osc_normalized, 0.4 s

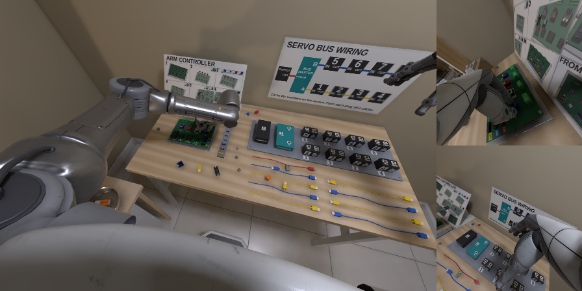R 584 -367 389, -5 29 -95, 99 17 0, 104, tips 9 -10 133, 25 112 135, 6 113 135, -11 113 131. L 631 215 36, -1 4 -100, 6 -100 -4, 4, tips 16 -34 134, 18 -61 135, 7 -49 68, -11 -47 60. Base. Head 14 54. Camera 126 16 648, 56 15 -82, 25 -97 0

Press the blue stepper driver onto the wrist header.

[0.000, 0.000, 0.000, 0.000, 0.000, 0.000, -1.00, 0.000, 0.000, 0.000, 0.000, 0.000, 0.000, 0.000, 0.000, 0.000, 0.000, 0.000, 0.000, 0.006, 0.000, -0.015, 0.000, 0.000, 0.000, 1.00, 0.000, 0.000, 0.000, 0.000, 0.000, 0.000, 0.000, 0.000, 0.000, 0.000, 0.000, 0.000, 0.000, 0.000, 0.000, 0.000, 0.000]
